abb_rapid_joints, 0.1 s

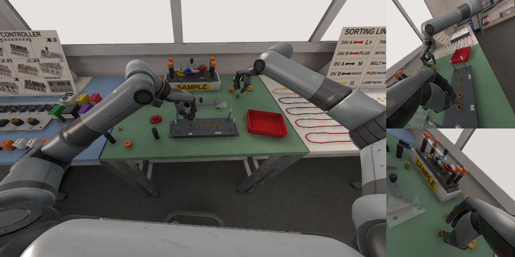R joints 65 58 -56 85 77 -58 11, 714 -203 861, -1 0 -100, 88 48 -1, 21, tips 17 28 123, 25 66 125, 6 65 124, -13 40 67. L joints 36 51 -27 131 75 -74 13, 476 44 883, -9 -16 -98, -54 84 -8, 0, tips 18 -46 122, 24 -55 124, 6 -50 122, -14 -43 56. Torso joints 502. Base. Camera 126 4 1251, 62 4 -78, 6 -100 0
T_ROB_R: MoveAbsJ [65.4,58.0,-56.1,84.9,76.9,-58.2,11.2], vmax, fine, tool0;
T_ROB_R: g_MoveTo 20.8;
T_ROB_R: Set_thumb [16.7,28.0,123.5];
T_ROB_R: Set_index [25.2,65.6,124.9];
T_ROB_R: Set_middle [5.6,65.1,124.4];
T_ROB_R: Set_ring [-13.1,40.0,66.9];
T_ROB_L: MoveAbsJ [35.8,50.8,-27.3,130.6,74.5,-74.4,13.0], vmax, fine, tool0;
T_ROB_L: g_MoveTo 0.0;
T_ROB_L: Set_thumb [17.5,-46.3,121.9];
T_ROB_L: Set_index [24.3,-55.4,123.9];
T_ROB_L: Set_middle [5.6,-50.0,122.5];
T_ROB_L: Set_ring [-13.6,-43.3,56.3];
Set_torso [502.3];
Set_base [0.0,0.0,0.0];

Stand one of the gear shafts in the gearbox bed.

T_ROB_R: MoveAbsJ [65.4,57.9,-56.2,84.8,76.9,-58.2,11.1], vmax, fine, tool0;
T_ROB_R: g_MoveTo 20.9;
T_ROB_R: Set_thumb [16.5,27.7,123.2];
T_ROB_R: Set_index [24.9,65.4,124.6];
T_ROB_R: Set_middle [5.6,64.8,124.1];
T_ROB_R: Set_ring [-13.2,40.2,67.1];
T_ROB_L: MoveAbsJ [37.1,50.7,-27.6,129.2,76.7,-75.2,9.5], vmax, fine, tool0;
T_ROB_L: Set_thumb [17.4,-49.6,120.6];
T_ROB_L: Set_index [24.4,-53.0,123.6];
T_ROB_L: Set_middle [5.6,-49.1,122.0];
T_ROB_L: Set_ring [-13.5,-43.3,56.2];
